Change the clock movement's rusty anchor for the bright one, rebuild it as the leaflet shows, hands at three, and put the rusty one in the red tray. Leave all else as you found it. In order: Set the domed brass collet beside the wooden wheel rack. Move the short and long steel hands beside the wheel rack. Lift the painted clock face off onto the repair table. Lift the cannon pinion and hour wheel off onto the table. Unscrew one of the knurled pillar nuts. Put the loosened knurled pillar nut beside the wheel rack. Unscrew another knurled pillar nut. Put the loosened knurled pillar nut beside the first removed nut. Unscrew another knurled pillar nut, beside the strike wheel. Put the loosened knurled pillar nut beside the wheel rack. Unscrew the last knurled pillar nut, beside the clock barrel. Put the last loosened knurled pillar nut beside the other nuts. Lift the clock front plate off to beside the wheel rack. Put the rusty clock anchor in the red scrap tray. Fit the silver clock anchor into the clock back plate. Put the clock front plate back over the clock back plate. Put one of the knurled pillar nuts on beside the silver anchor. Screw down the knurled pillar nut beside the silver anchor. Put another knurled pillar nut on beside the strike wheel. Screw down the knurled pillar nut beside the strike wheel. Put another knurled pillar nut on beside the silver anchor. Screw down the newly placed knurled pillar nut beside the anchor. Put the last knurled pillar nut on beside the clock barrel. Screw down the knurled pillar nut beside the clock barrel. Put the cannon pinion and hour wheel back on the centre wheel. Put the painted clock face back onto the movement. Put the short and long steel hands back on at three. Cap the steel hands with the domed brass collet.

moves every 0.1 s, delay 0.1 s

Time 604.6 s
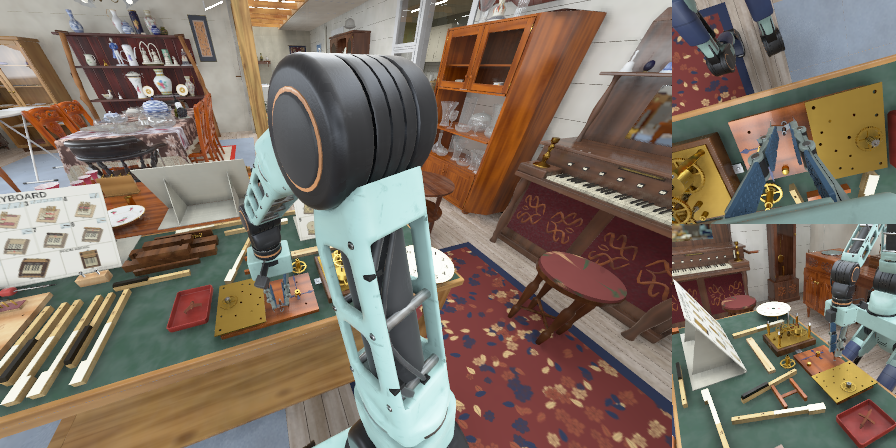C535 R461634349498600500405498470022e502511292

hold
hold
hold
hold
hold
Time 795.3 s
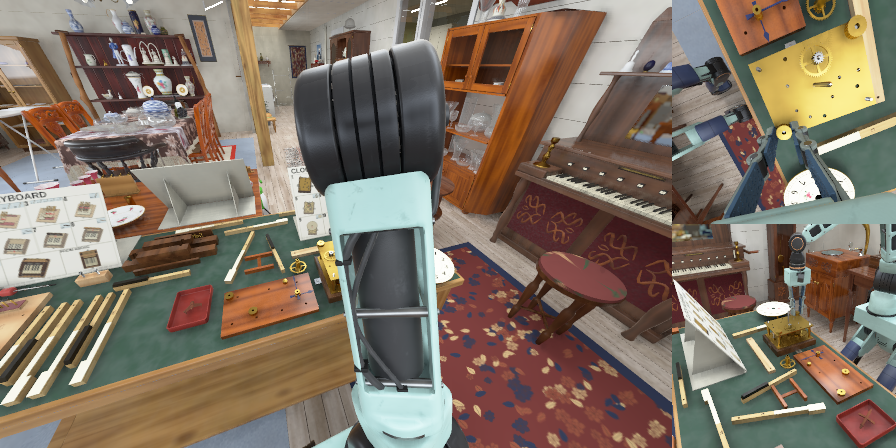C535 R523620370500600502488498599025e506511294

R500500500500539500500
R500500500500539500500
R500500500500539500500
R500500500500539500500
R500500500500539500500
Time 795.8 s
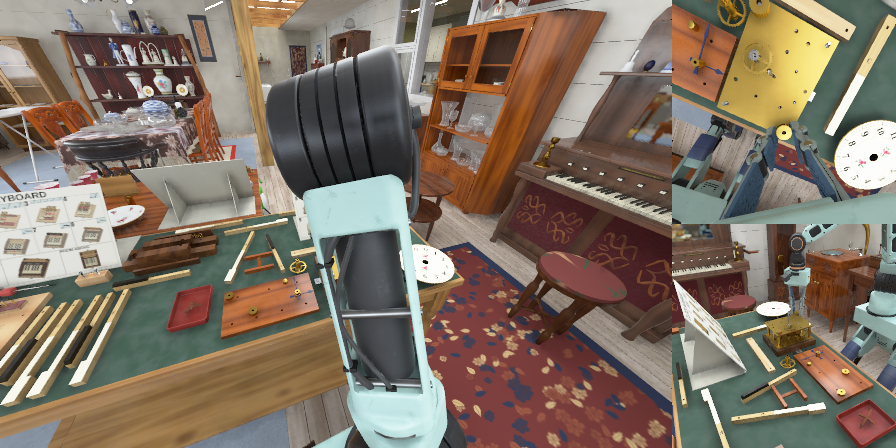C535 R522620370501600502553498585025e501512295

R500500500500538500500
R500500500500538500500
R500500500500539500500
R500500500500539500500
R500500500500537500500
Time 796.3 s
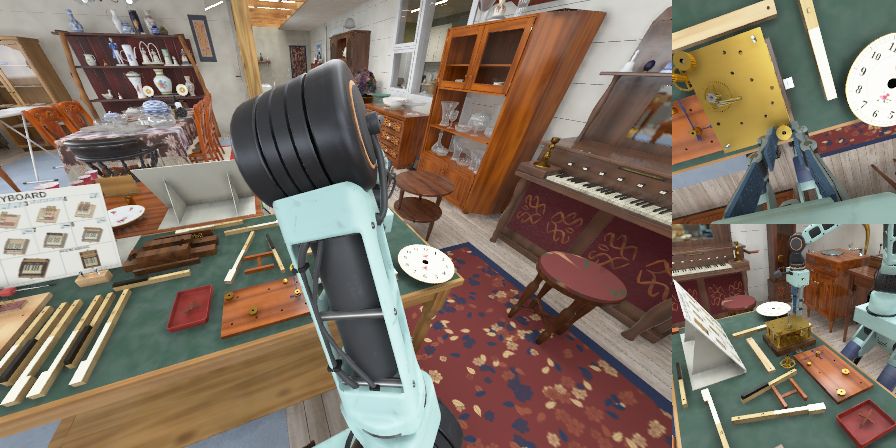C535 R522620370502600501598498519025e495514296

R500500500500533500500
R500500500500528500500
R500500500500526500500
R500500500500526500500
R500500500500519500500
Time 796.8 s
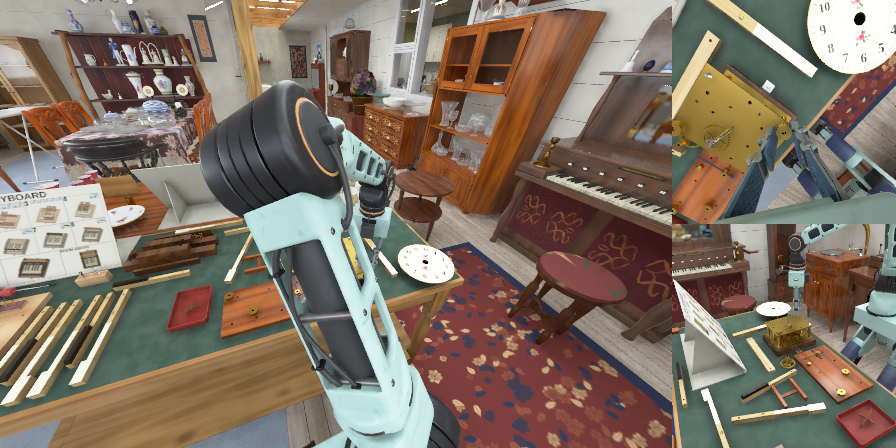C535 R522620371502600499592498461025e487517298

R500500500500508500500
hold
hold
R500500500500500500515
R500500500500500500514
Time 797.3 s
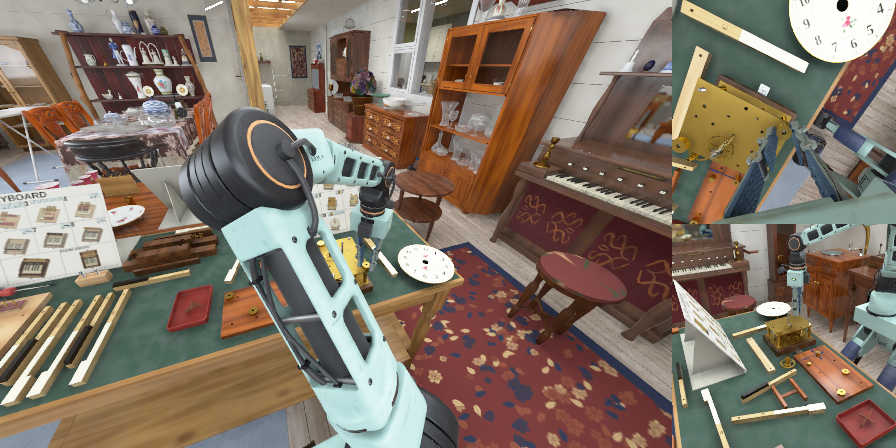C535 R522620371501600499587498450025e479522300

hold
hold
hold
hold
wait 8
R500500500500497500500
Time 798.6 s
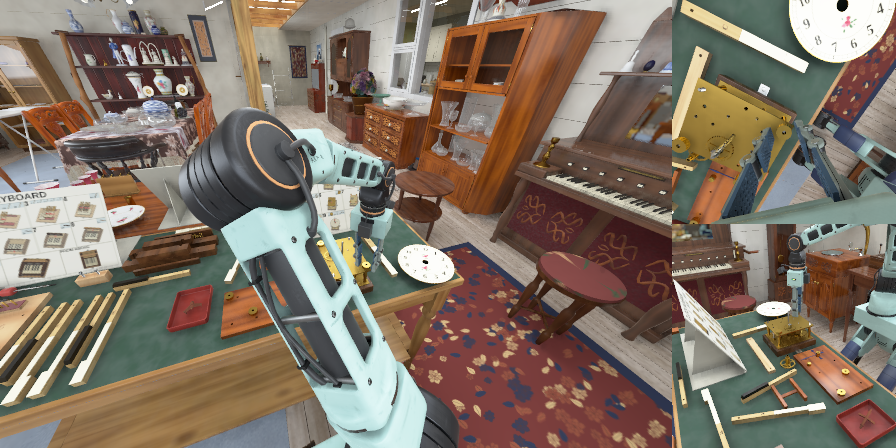C535 R522620371501600499587498450039e479522300

R500500500500486500500
R500500500500475500500
R501500500500470500500
R500500500500469500500
R500500500500470500500
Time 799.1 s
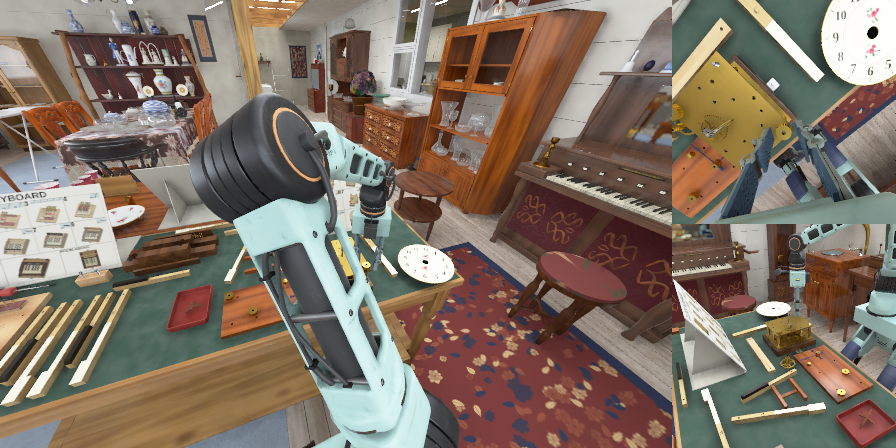C535 R522620371502600500599498486039e484519299

R500500500500470500500
R500499500500470500500
R500499500500470500500
R500500500500470500500
R500500500500470500500
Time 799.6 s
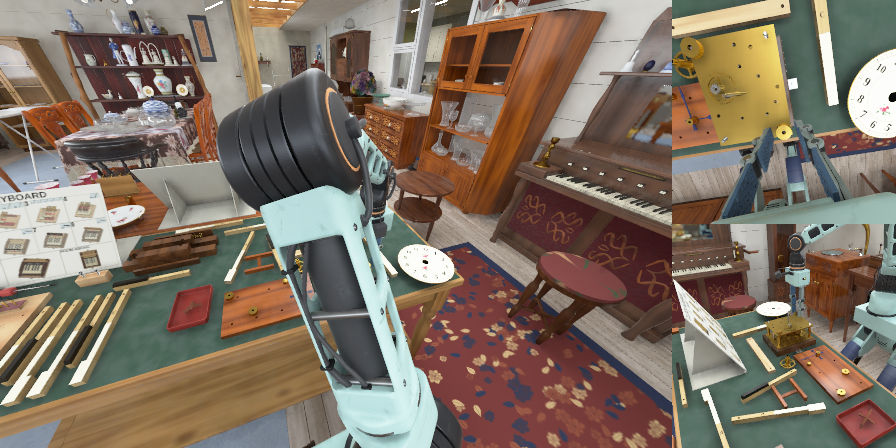C535 R522620370502600501590498543039e491515297

R500500500500470500500
R500500500500471500500
R500500500500470501500
R500500500500470501500
R500500500500470500500
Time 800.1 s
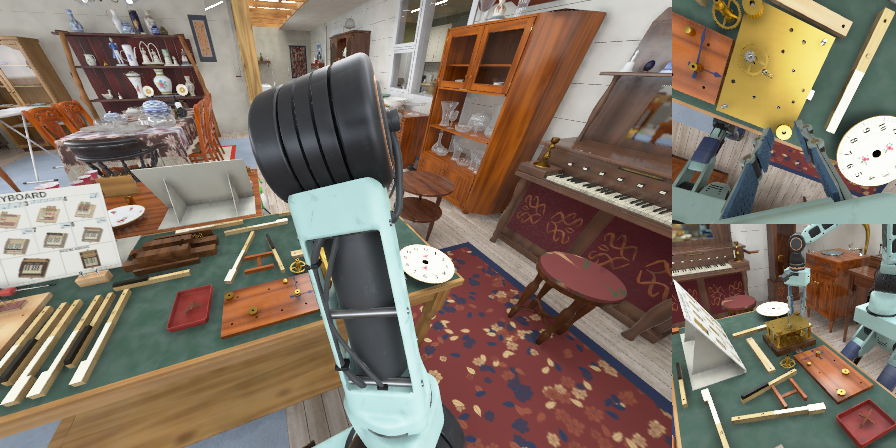C535 R522620370501600501557499582039e498513296

R499500500500470500500
R500500500500470500500
R501500500501470500500
R500500500500470500500
R500500500500470500500
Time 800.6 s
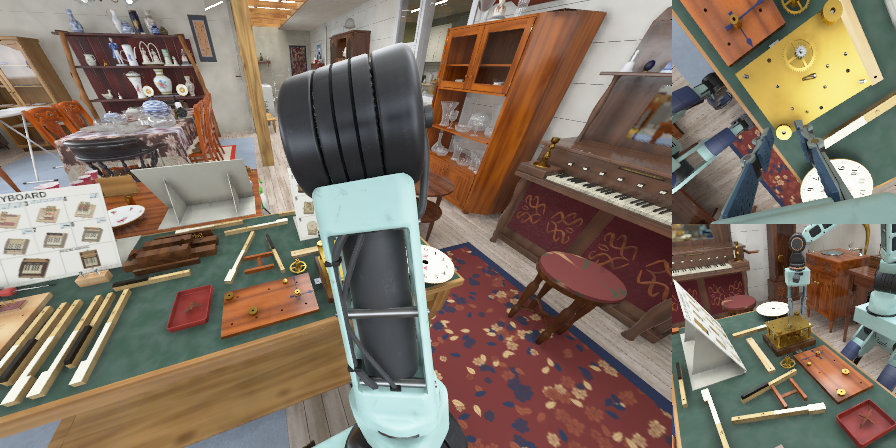C535 R523620370500600502497498600039e503511295

R499500500500469500500
R500500499500470500500
R500500500500470500500
R500500500500471500500
R500499500500470500500
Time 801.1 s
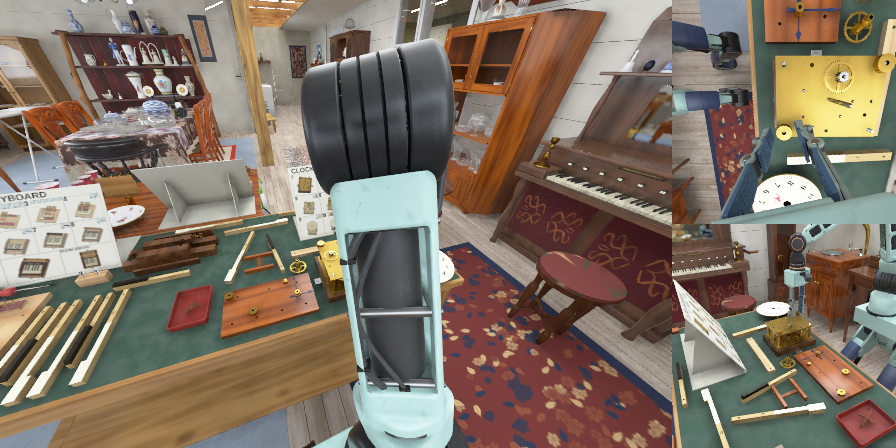C535 R523620370499600501442498581039e507511294

R500500500500470500500
R500500500500473500500
R500500500500484500500
hold
hold
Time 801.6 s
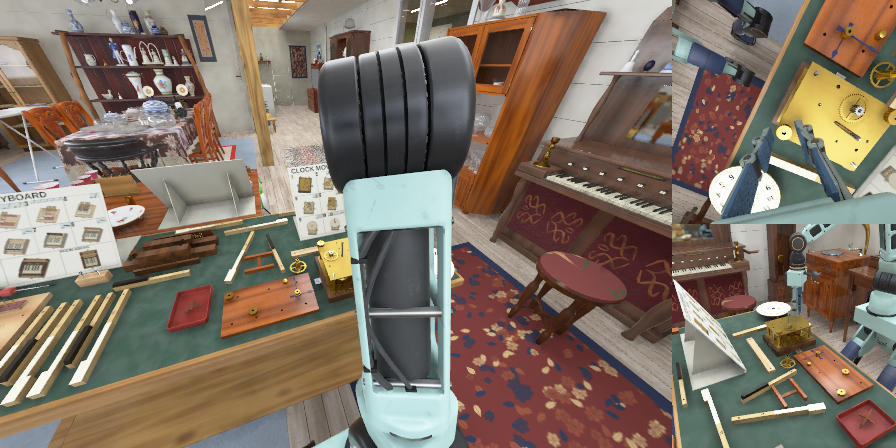C535 R523620370498600501413498550039e509510294

hold
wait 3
R500500500500500500461
hold
hold
hold
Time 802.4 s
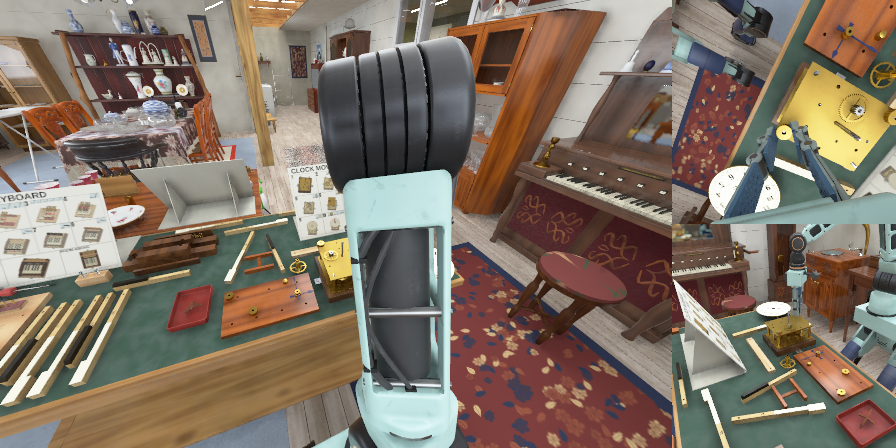C535 R523620370498600501413498549025e509510294

hold
hold
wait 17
R500500500500504500500
R500500500500518500500
R500500500500532500500
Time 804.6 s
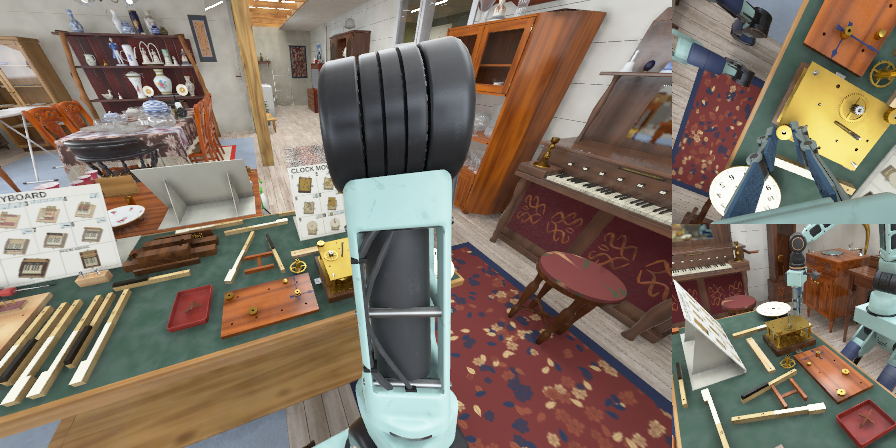C535 R523620370498600501414498552025e509510294

R500500500500538500500
R500500500500539500500
R500500500500540500500
R500500500500539500500
R500500500500539500500
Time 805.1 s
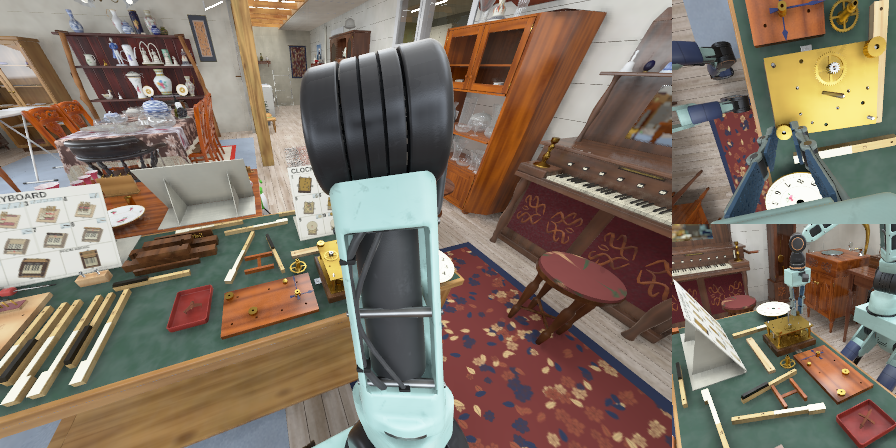C535 R523620370499600502467498594025e506511294

R500500500500538500500
R500500500500538500500
R500500500500539500500
R500500500500539500500
R500500500500539500500
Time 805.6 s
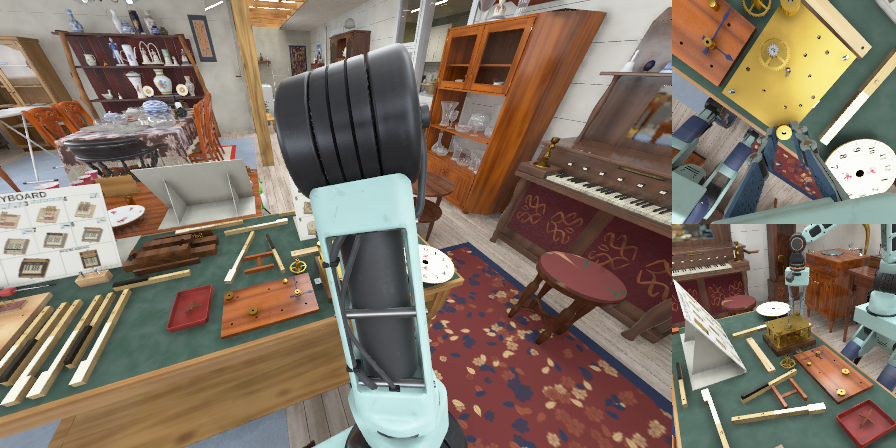C535 R522620370501600502533498594025e502512295

R500500500500539500500
R500500500500539500500
R500500500500539500500
R500500500500539500500
R500500500500538500500
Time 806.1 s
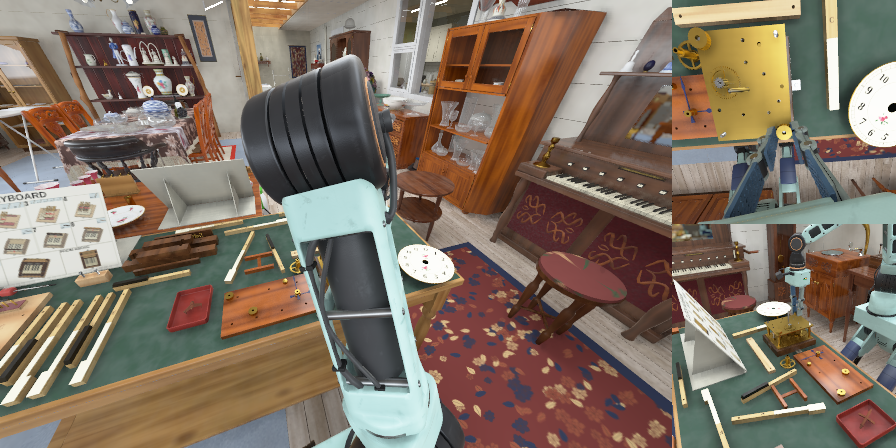C535 R522620370502600501592498540025e496513296

R500500500500537500500
R500500500500533500500
R500500500500528500500
R500500500500526500500
R500501500500526500500
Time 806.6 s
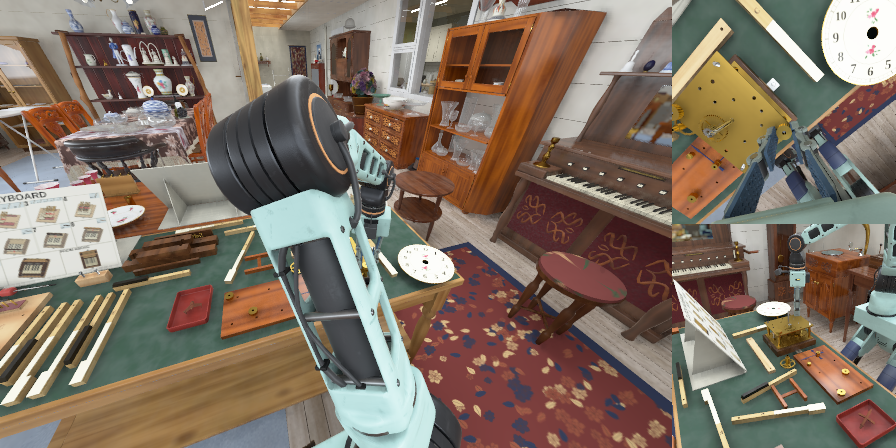C535 R522620371502600500598498481025e488517297

R500500500500519500500
R500500500500508500500
hold
hold
R500500500500500500515
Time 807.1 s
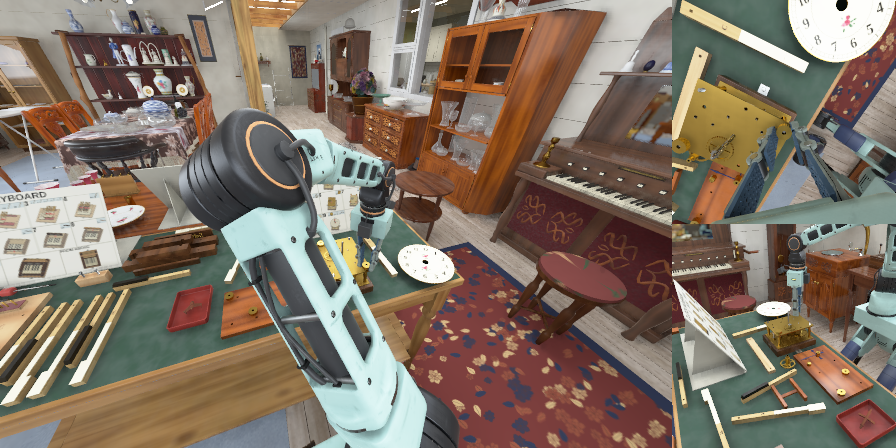C535 R522620371501600499587498450025e479523300

R500500500500500500514
hold
hold
hold
hold
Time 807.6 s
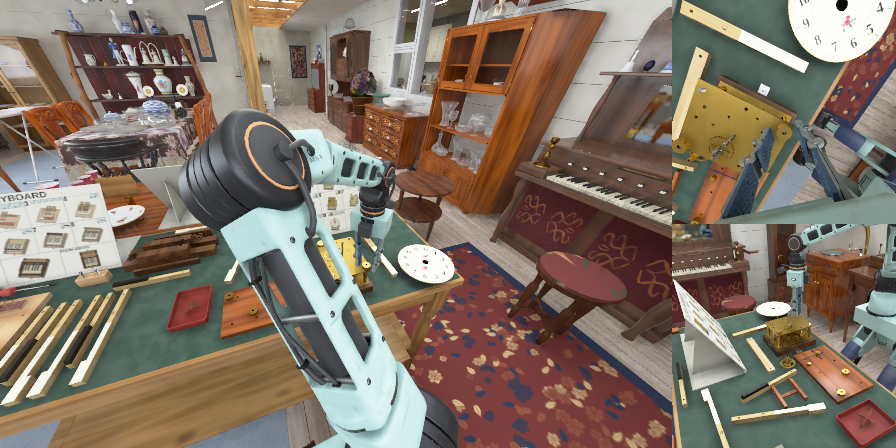C535 R522620371501600499587498450039e479523300

hold
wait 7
R500500500500497500500
R500500500500486500500
R500500500500475500500
R500500500500470500500
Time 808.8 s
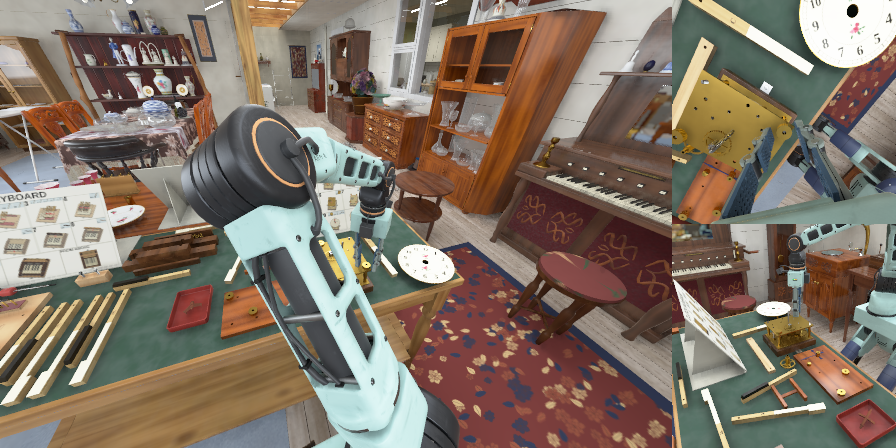C535 R522620371501600499593498463039e480522300

R500500500500469500500
R500500500500470500500
R500499500500470500500
R500499500500470500500
R501500500500471500500
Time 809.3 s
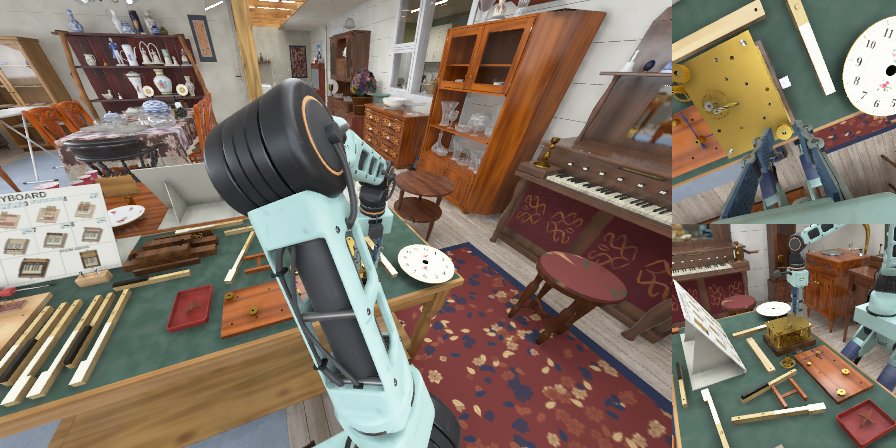C535 R522620370502600500599498515039e488517298

R500500500500471500500
R500500500500470500500
R500500500500470500500
R500500500500470500500
R499500500500470501500
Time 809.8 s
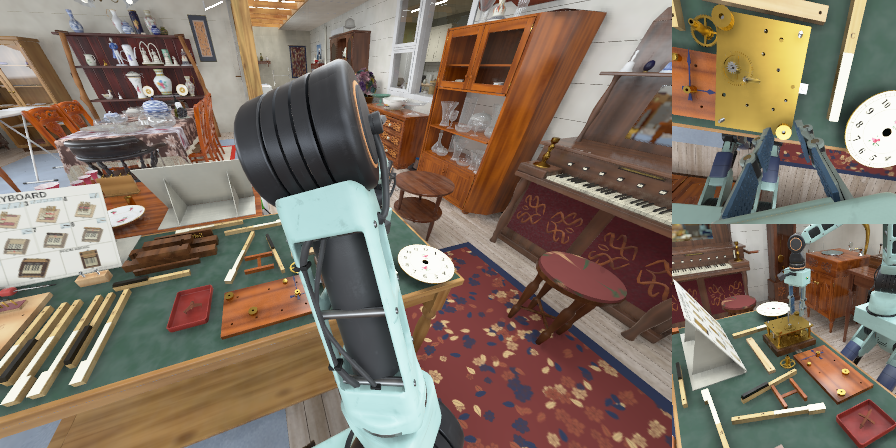C535 R522620370502600501574498567039e495514296

R500500500500470501500
R500500500500470500500
R500500499500470500500
R500500500500470500500
R500500500501470500500
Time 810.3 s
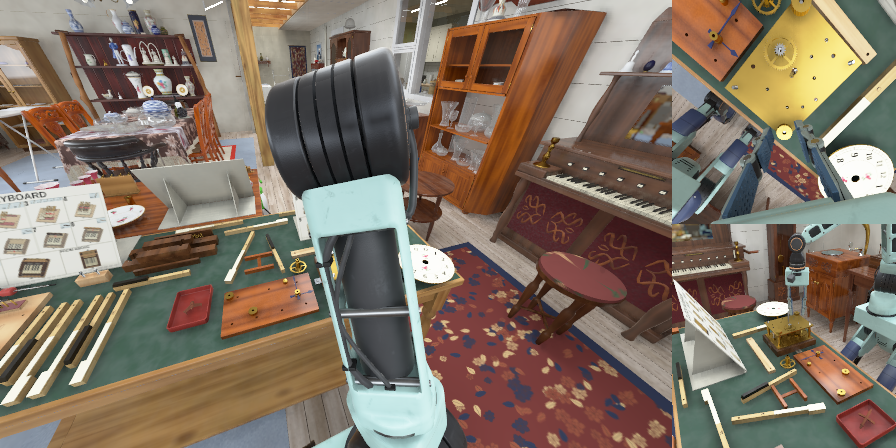C535 R523620370500600501526499597039e501512295

R500500500500470500500
R500500499500470500500
R499500500500470500500
R500500500500470500500
R500500501500470500500
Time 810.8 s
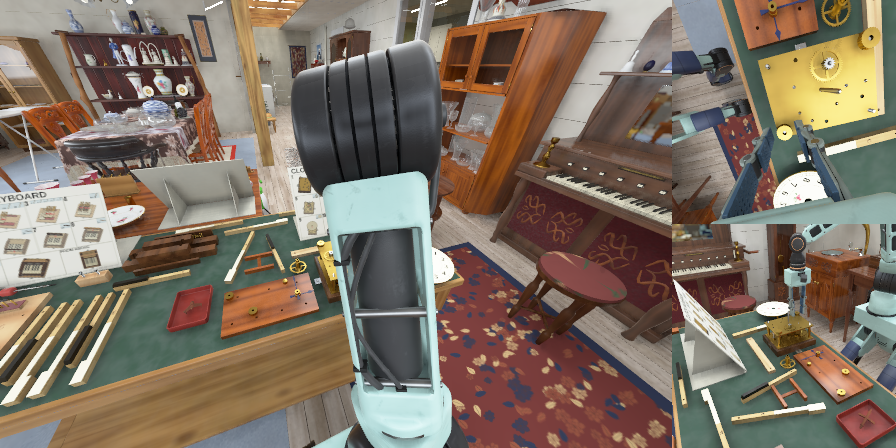C535 R523620370499600502463498593039e505511295

R500500501500470500500
R501499500500470500500
R501500500500470500500
R500500500500473500500
R500500500500485500500
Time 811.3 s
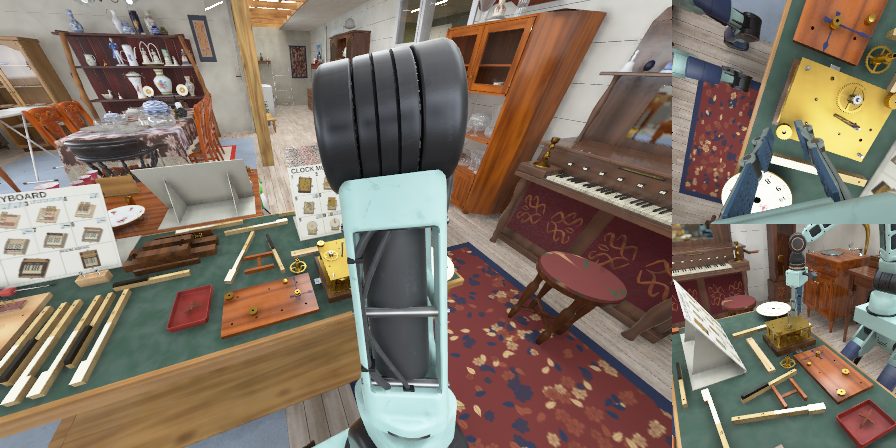C535 R524620370499600501418498557039e508510294

R500500500500495500500
hold
hold
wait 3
R500500500500500500461
hold
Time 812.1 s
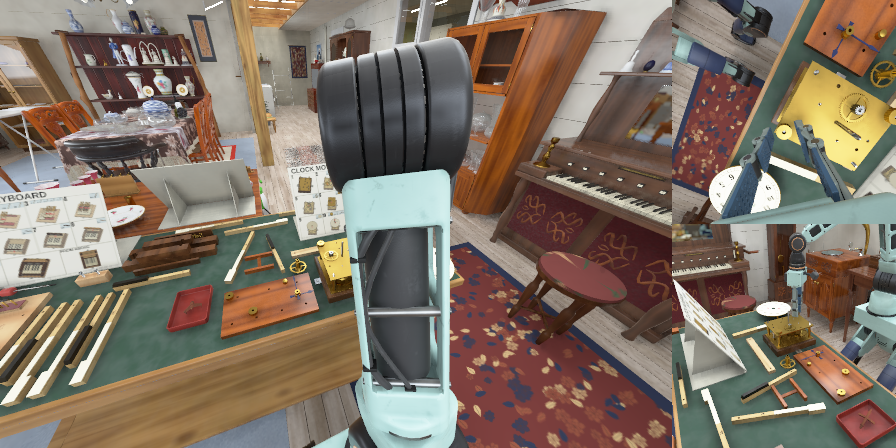C535 R524620371499600501413498550039e509510294

hold
hold
hold
hold
hold
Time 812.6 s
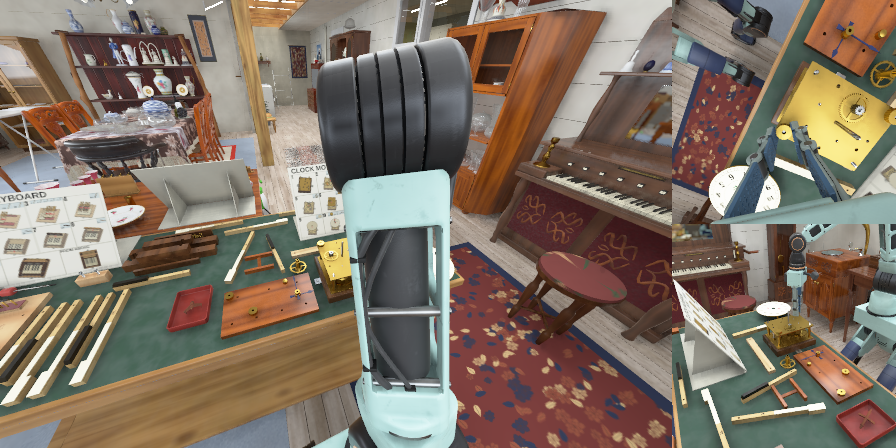C535 R524620371499600501413498550025e509510294

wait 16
R500500500500504500500
R500500500500519500500
R500500500500533500500
R500500500500538500500
R500500500500539500500
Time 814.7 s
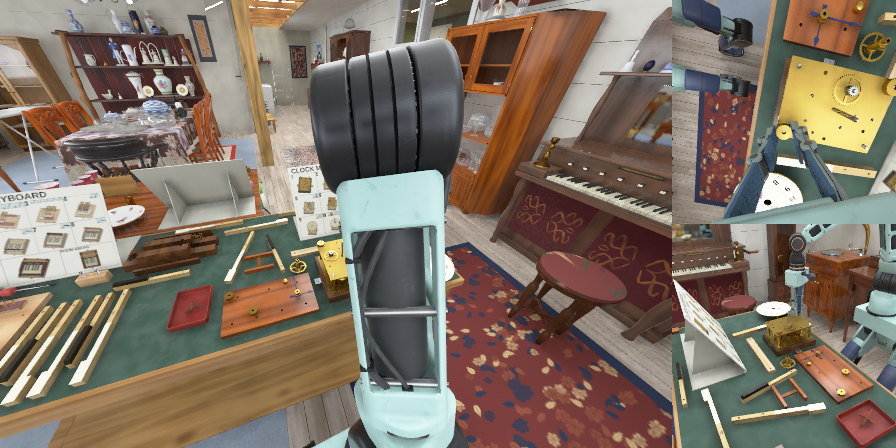C535 R523620370499600501435498576025e508510294

R500500500500539500500
R500500500500539500500
R500500500500539500500
R500500500500539500500
R500500500500539500500
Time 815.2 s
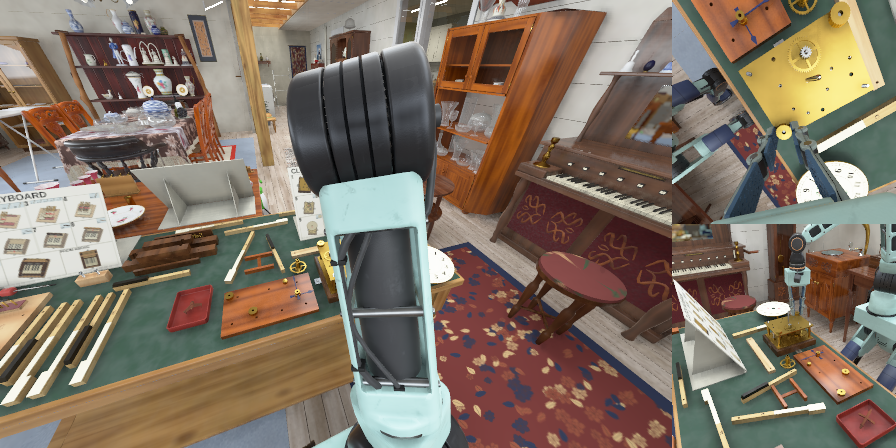C535 R523620370500600502504498600025e504511295

R500500500500539500500
R500500500500539500500
R500500500500540500500
R500500500500540500500
R500500500500539500500
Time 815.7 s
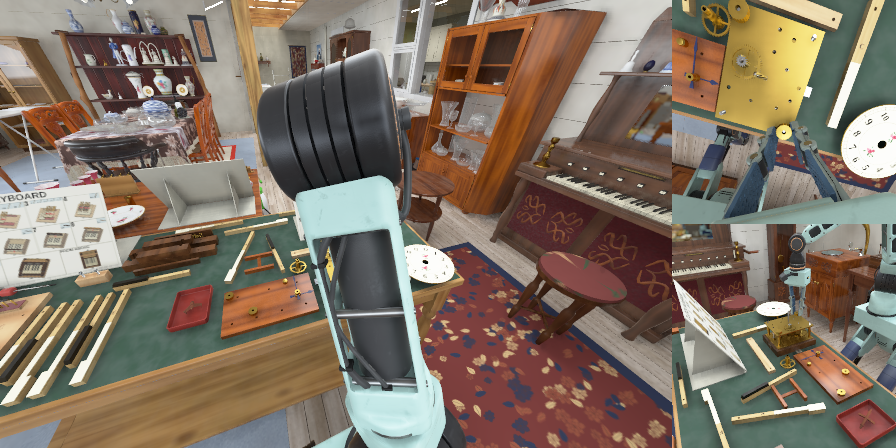C535 R522620370501600501571498571025e500512295

R500500500500539500500
R500500500500539500500
R500500500500539500500
R500500500500538500500
R500500500500533500500
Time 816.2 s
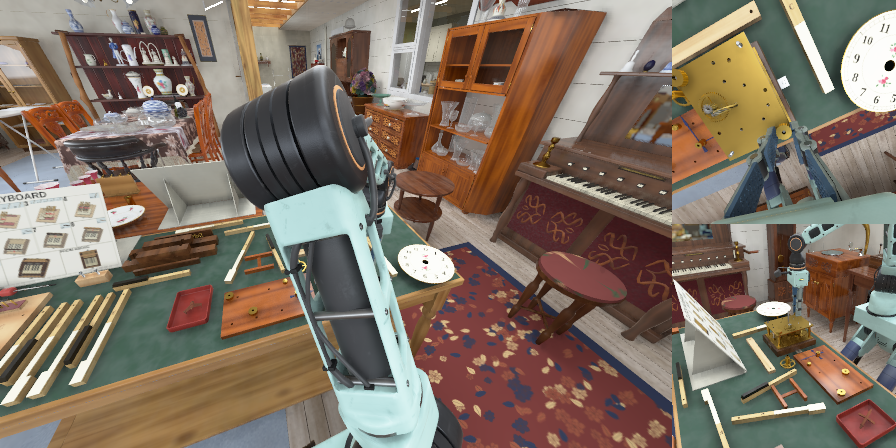C535 R522620370502600500600498504025e493515296

R500500500500527500500
R500500500500526500500
R500501499500526500500
R500500500500519500500
R500500500500508500500
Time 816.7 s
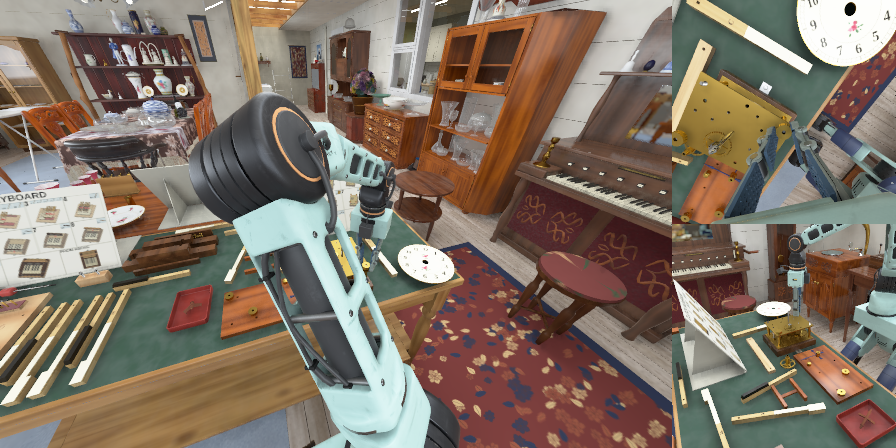C535 R522620371501600499588498453025e484519298

R500500500500502500500
hold
hold
R500500500500500500514
hold
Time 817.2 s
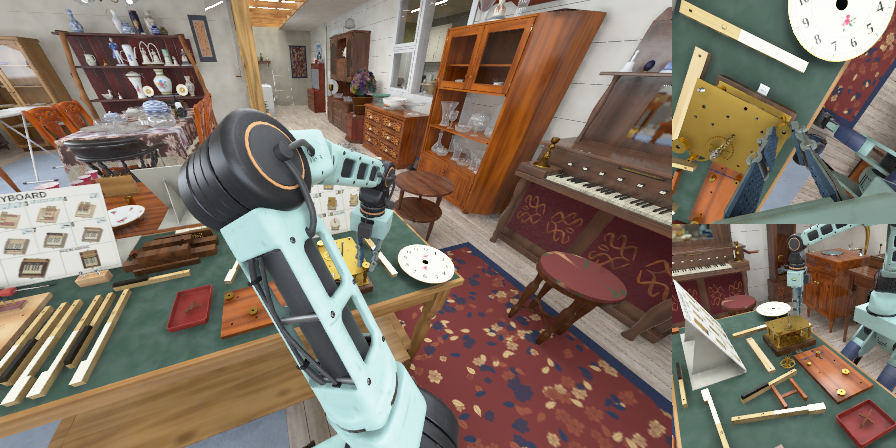C535 R522620371501600499586499450025e479523300

hold
hold
hold
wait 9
R500500500500493500500
R500500500500481500500
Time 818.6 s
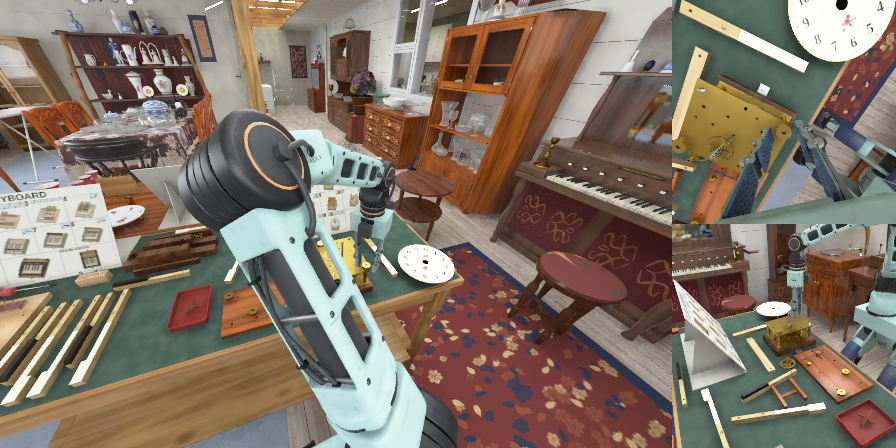C535 R522620371501600499586499450039e479523300

R500500500500472500500
R501500500500470500500
R500500500500470500500
R500500501500470500500
R500499501500470500500
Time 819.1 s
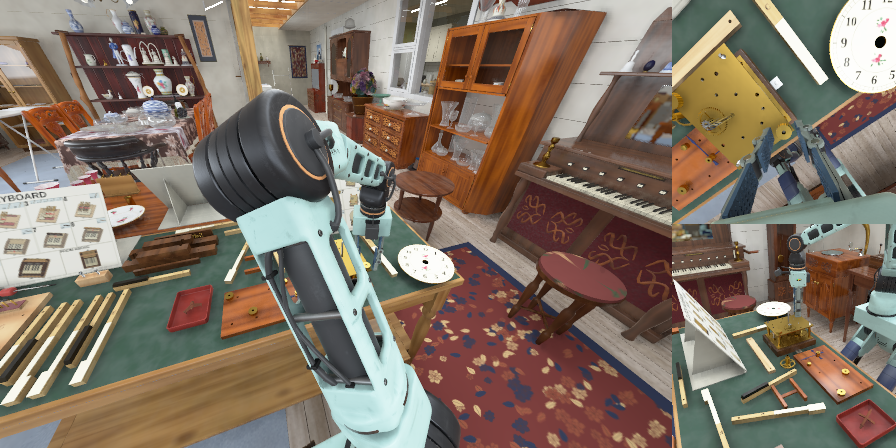C535 R522621371502600500600498496039e485518298

R500499500500470500500
R500500499500470500500
R500500500500470500500
R500500500500470500500
R500500500500470500500
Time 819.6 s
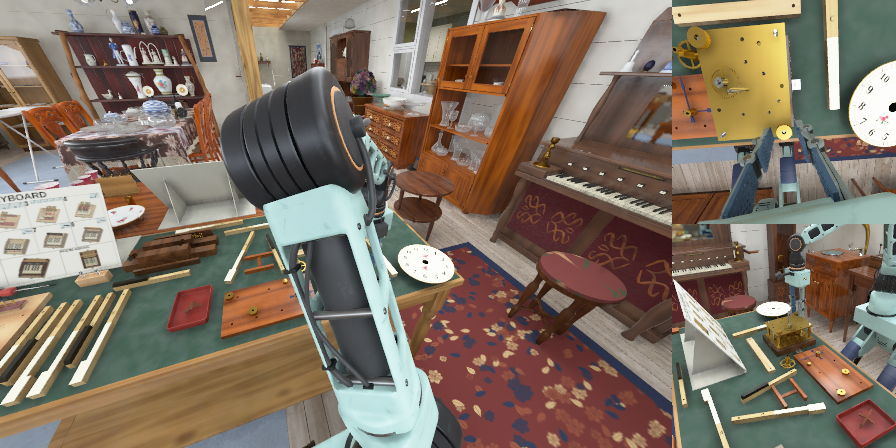C535 R522620370502600501586498552039e493515297

R500500500500470501500
R500500500500470501500
R501500500500470500500
R500500500500470500500
R500500500500470500500
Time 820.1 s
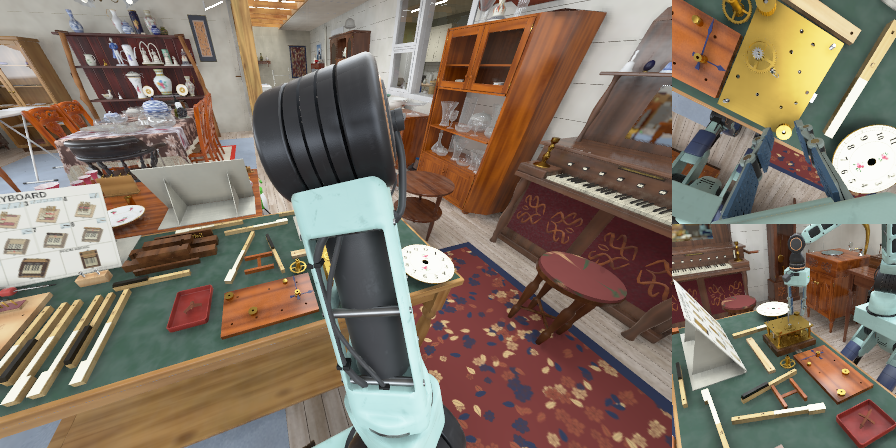C535 R522620370500600501548499587039e499513296

R500500500501470500500
R500500500501470500500
R499500500500470500500
R500500500499470500500
R500500500500470500500
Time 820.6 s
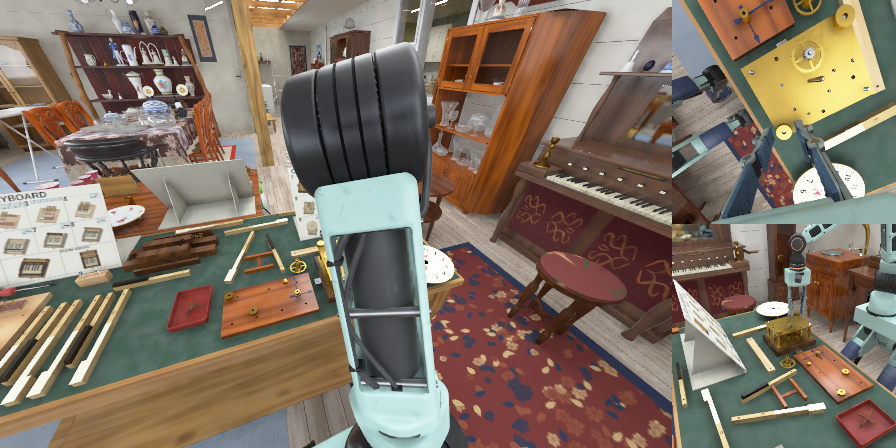C535 R523621370500600502486498599039e504511295

R500500500500470500500
R500500499500470500500
R500500500500470500500
R500500500500470500500
R500500501500470500500
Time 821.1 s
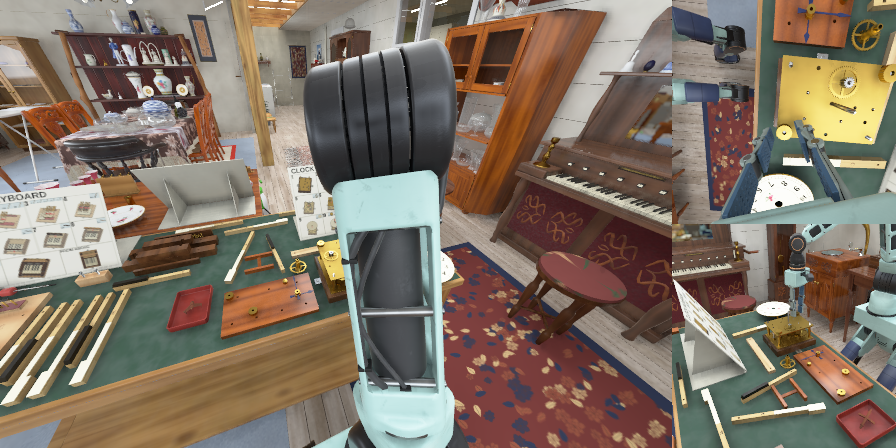C535 R523621370499600501434498575039e507510295

R500500500500477500500
R500500500500489500500
hold
hold
hold
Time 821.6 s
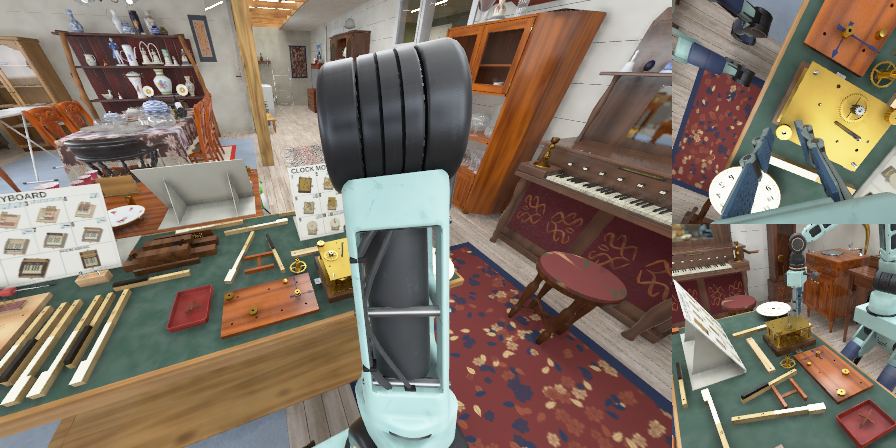C535 R523621370499600501413498550039e509510294

hold
hold
hold
R500500500500500500461
hold
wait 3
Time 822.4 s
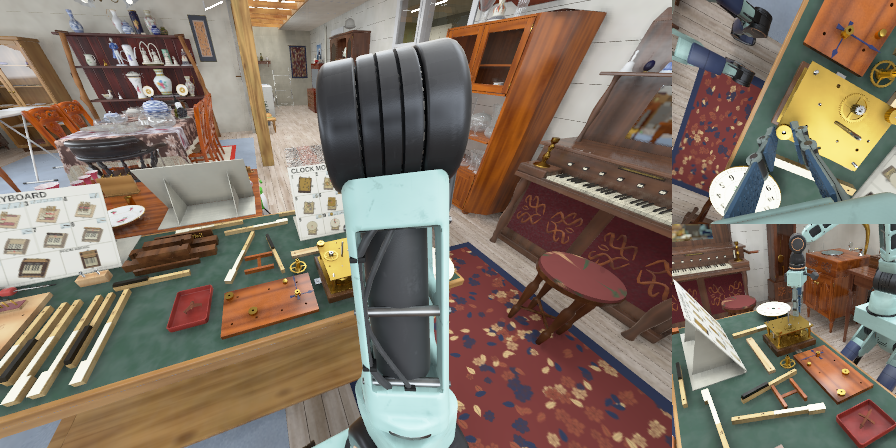C535 R523621370499600501414498550025e509510294

hold
hold
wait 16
R500500500500509500500
R500500500500525500500
R500500500500535500500
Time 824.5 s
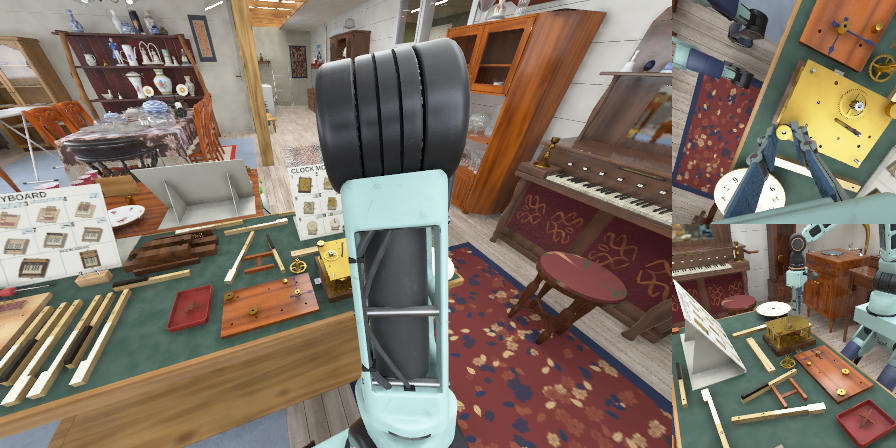C535 R523621370499600501416498555025e508510295

R500500500500538500500
R500500500500539500500
R500500500500540500500
R500500500500540500500
R500500500500539500500
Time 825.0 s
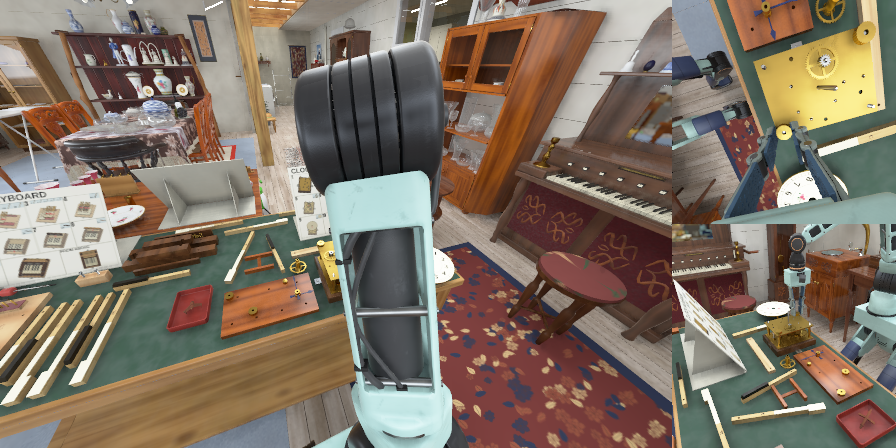C535 R523621370500600502481498598025e506511295

R500500500500538500500
R500500500500538500500
R500500500500539500500
R500500500500539500500
R500500500500539500500
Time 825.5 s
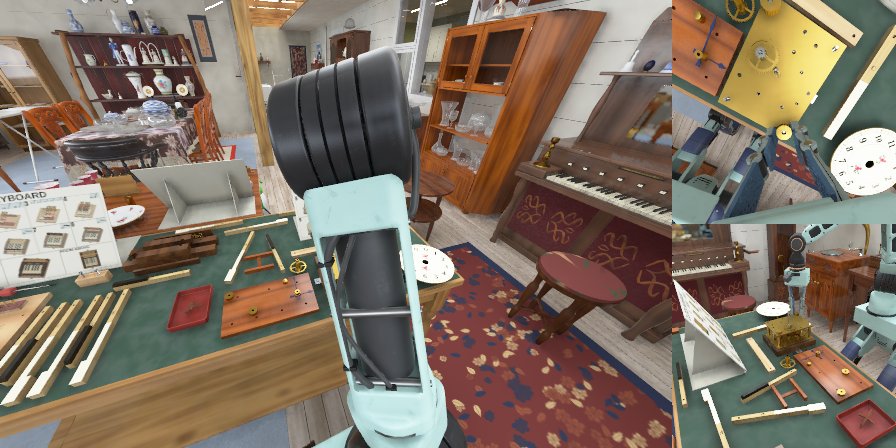C535 R522621370501600502552498585025e501512295

R500500500500540500500
R500500500500539500500
R500500500500539500500
R500500500500538500500
R500500500500539500500
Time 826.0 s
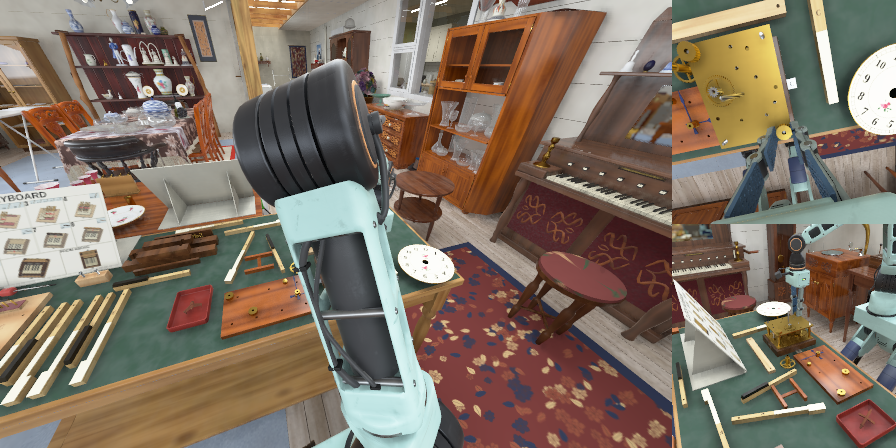C535 R522621370502600501596498527025e495514296

R500500500500537500500
R500500500500530500500
R500500500500527500500
R500500499500526500500
R500500499500524500500
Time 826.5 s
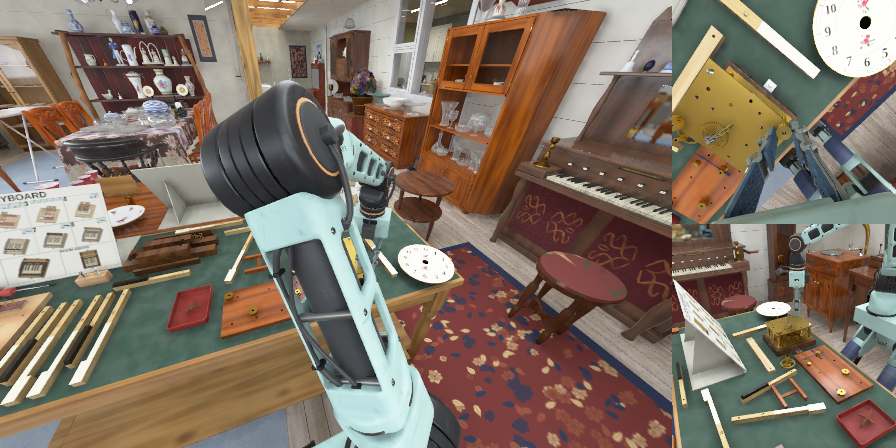C535 R522621371502600500594498466025e487517298

R500500500500515500500
hold
hold
R500500500500499500514e495504502
hold
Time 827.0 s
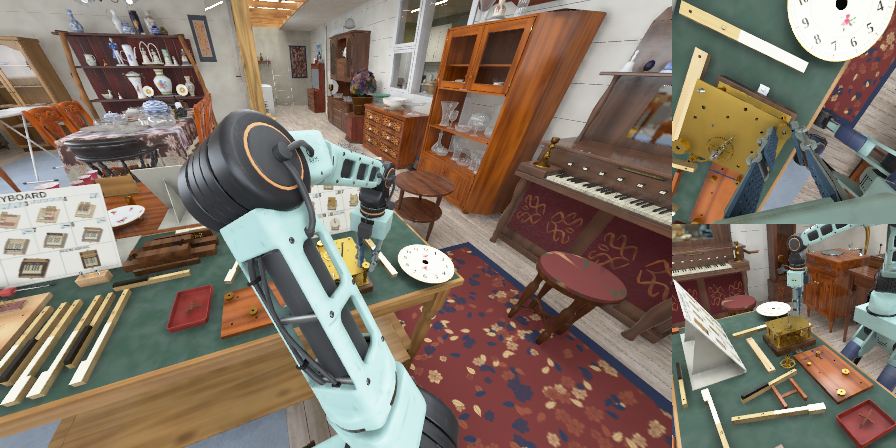C535 R522621371501600500586499449025e479523300

hold
hold
hold
hold
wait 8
R500500500500500500461
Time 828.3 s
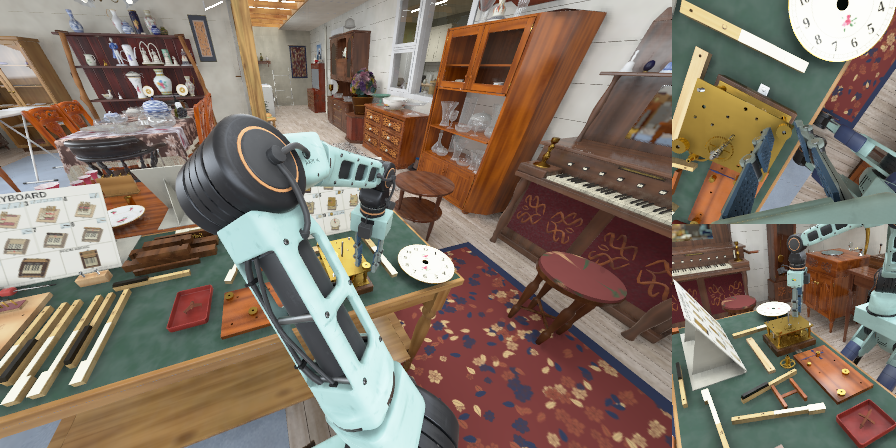C535 R522621371501600500587499450039e477524301

hold
hold
hold
hold
hold
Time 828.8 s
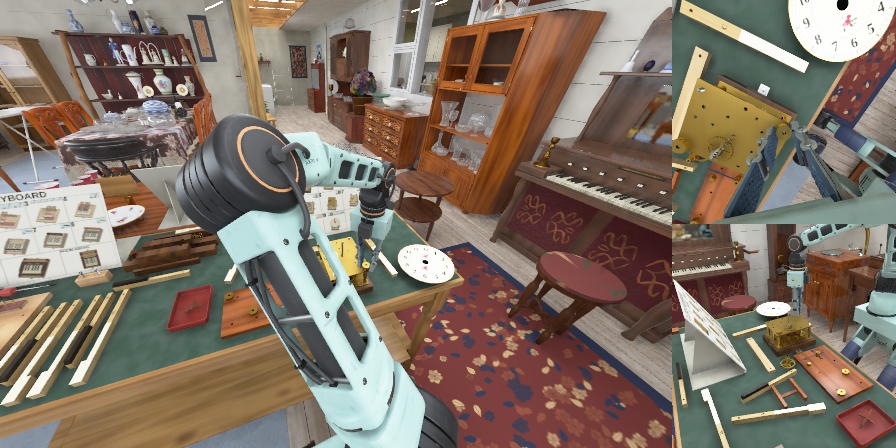C535 R522621371501600500587499450025e477524301

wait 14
R500500500500500500515
R500500500500500500514
hold
hold
hold
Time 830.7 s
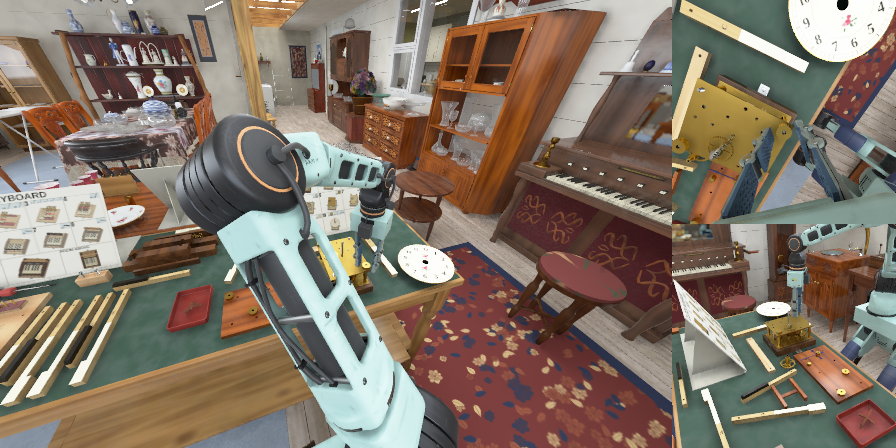C535 R522621371501600500587499450039e477524301

hold
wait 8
R500500500500493500500
R500500500500481500500
R500500500500472500500
R500500500500470500500
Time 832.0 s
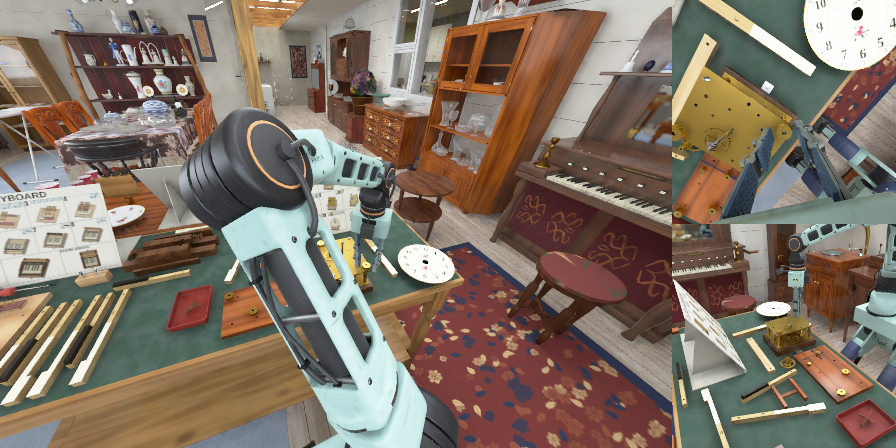C535 R522621371501600500593499462039e479522300

R500500500500470500500
R500500500500469500500
R500500500500470500500
R500499500500471500500
R500499500500470500500
